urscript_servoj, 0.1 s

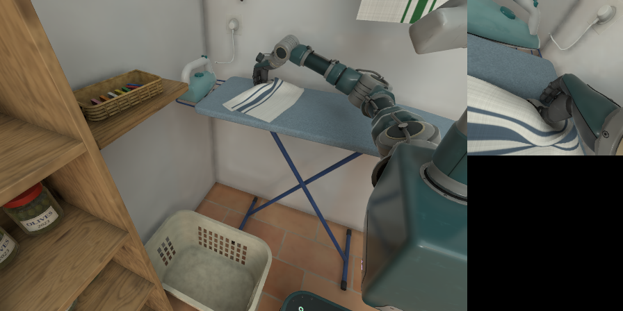R joints 60 80 -42 72 63 -65 24, 542 -641 901, 9 -5 -99, 82 -56 11, 14, tips 15 32 125, 21 61 125, 4 62 125, -12 60 122, -27 62 109. Torso joints 528. Camera 221 311 1320, 33 -70 -63, -91 -42 0
servoj([1.0410, 1.3962, -0.7310, 1.2556, 1.0920, -1.1414, 0.4209])
rq_move(217)
set_thumb([0.015, 0.032, 0.125])
set_index([0.021, 0.061, 0.125])
set_middle([0.004, 0.062, 0.125])
set_ring([-0.012, 0.060, 0.122])
set_little([-0.027, 0.062, 0.109])
set_torso([0.528])

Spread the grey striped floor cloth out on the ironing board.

servoj([1.0403, 1.3965, -0.7312, 1.2554, 1.0922, -1.1396, 0.4210])
rq_move(243)
set_thumb([0.015, 0.036, 0.125])
set_index([0.021, 0.056, 0.125])
set_middle([0.004, 0.056, 0.126])
set_ring([-0.012, 0.054, 0.122])
set_little([-0.027, 0.057, 0.109])
